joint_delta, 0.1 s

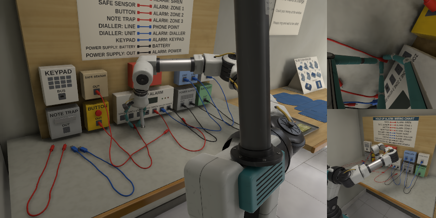R joints 127 41 -109 93 -92 78 -111, 691 -177 11, 33 -10 -94, 89 -29 35, 16, tips 0 -19 167, 11 5 200, -11 6 201. Torso joints 174. Base. Camera -79 362 495, 68 -63 -39, -66 -75 5

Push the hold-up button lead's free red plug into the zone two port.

R499500500500500500500484t500500500i490496497m511494496 B500500500
